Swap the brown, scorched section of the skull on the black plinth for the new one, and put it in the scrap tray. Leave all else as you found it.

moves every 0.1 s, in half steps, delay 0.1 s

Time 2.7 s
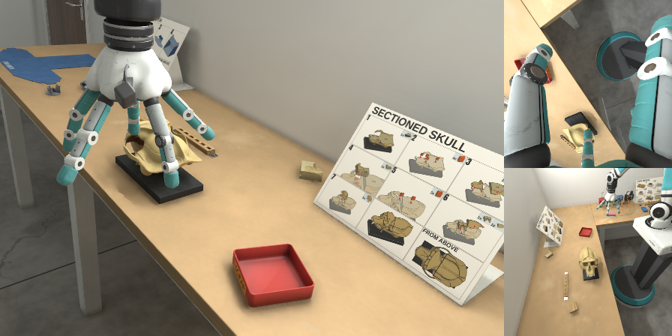C527 R465569390500600500426500567158t500410647i613463629m553573647r447573647l387463629e383448407

B547467500
B542470500
B537474500
B532478500
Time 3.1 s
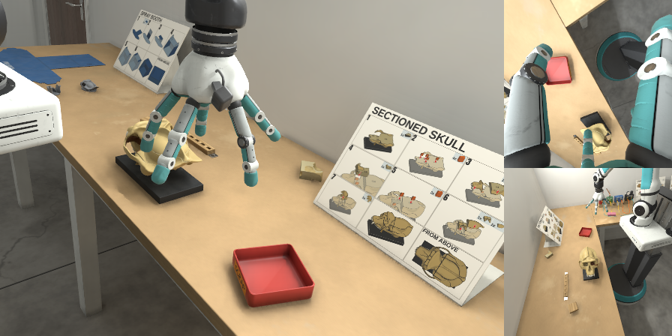C527 R492569396500600500426500567158t500410647i613463629m553573647r447573647l387463629e413448414

B526483500
B519487500
B512491500
hold
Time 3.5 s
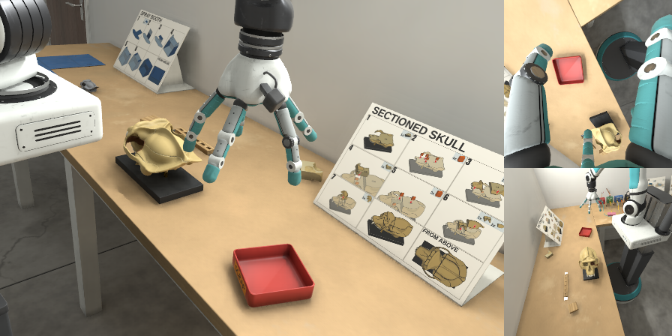C527 R504569399500600500426500567158t500410647i613463629m553573647r447573647l387463629e423448416

hold
hold
hold
hold
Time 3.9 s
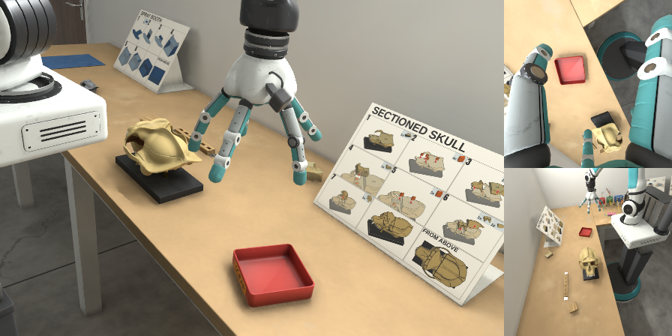C527 R504569399500600500426500567158t500410647i613463629m553573647r447573647l387463629e423448416

hold
hold
hold
hold
R500508500e500508500
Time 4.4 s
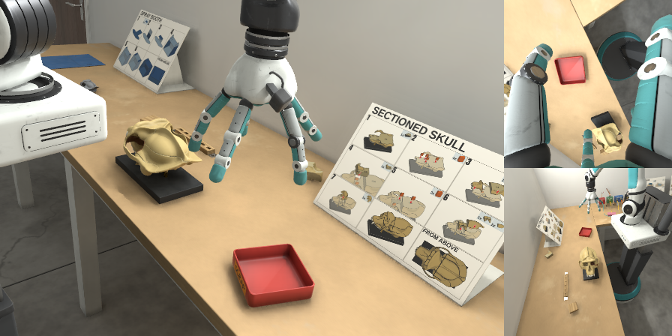C527 R505569399500600500426500567158t500410647i613463629m553573647r447573647l387463629e423448416

R500522500e500522500
R500536500e500536500
R498548501e504542499
R497550500e504542499
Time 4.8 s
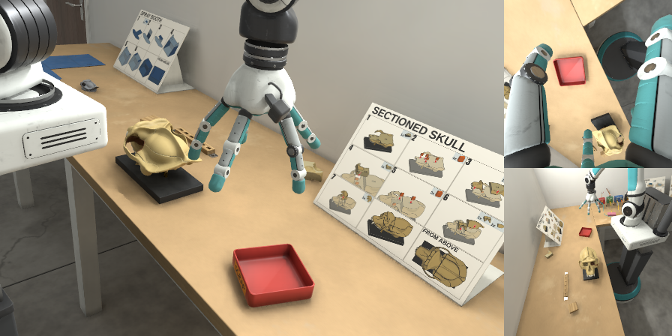C527 R505575399500600500426500567158t500410647i613463629m553573647r447573647l387463629e424455416

R499544498e502540499
R500538500e500540500
R500536500e498540501
R500532500e496540501
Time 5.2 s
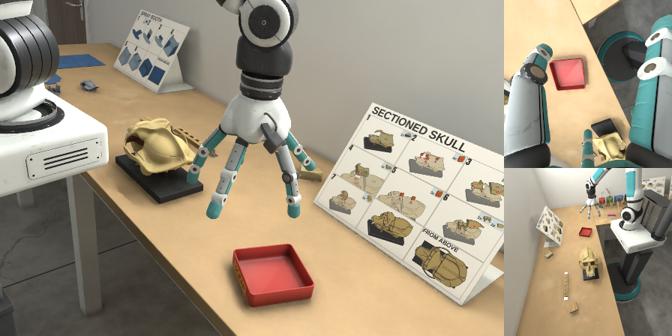C527 R505585399500600500426500567158t500410647i613463629m553573647r447573647l387463629e424464416

R500522500e491534502
hold
R497500500
hold
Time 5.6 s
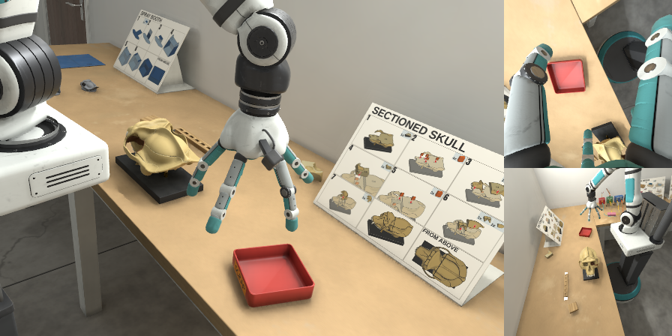C527 R505589399500600500426500567158t500410647i613463629m553573647r447573647l387463629e423468416

hold
R500500500
R501500504t500503500m498498500r502498500
R503502518500502500500t500506500m496495500r504495500
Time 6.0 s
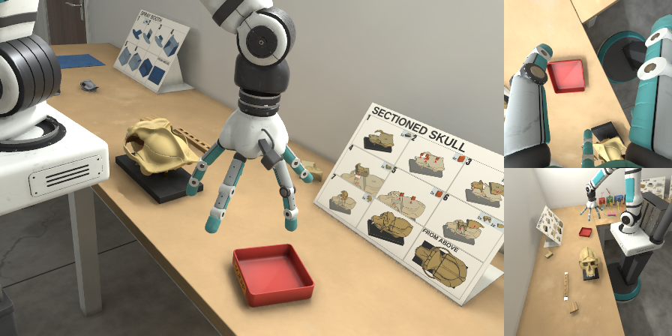C527 R505589399500600500426500567158t500411647i613463629m552572647r448572647l387463629e423468416

R505506534500504500500t500509500m495493500r505493500
R508508551500508500500t500510500m494492500r506492500
R510510567500510500500t500509500m494492500r506492500
R511514586500512500500t500507500m494491500r506491500
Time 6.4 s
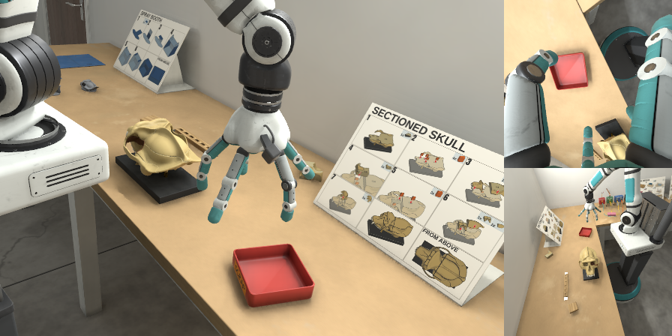C527 R507591409500600500430500571138t500423647i613463629m545563647r455563647l387463629e425469418

R513516599502512499500t500506500m494491500r506491500
R515516605502514499500t500505500m494491500r506491500
R515516605502514499500t500506500m494491500r506491500
R515518605500514500500t500507500m493491500r507491500
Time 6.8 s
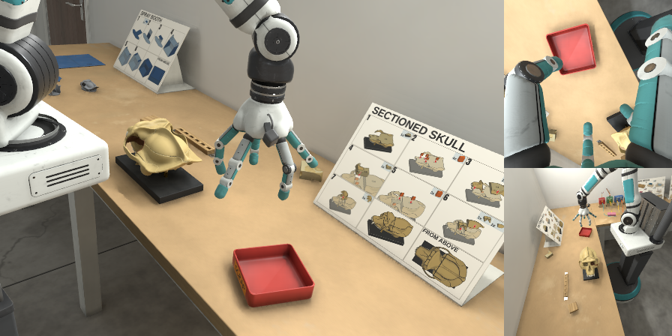C527 R510595432500600499437501578116t500430647i613463629m538552647r462552647l387463629e430470423

R517518607503514500500t500508500m494492500r506492500
R517518607503514500500t500508500m497497500r503497500
R515516605502516499500t500508500m498497500r502497500
R515516605502516499500t500508500
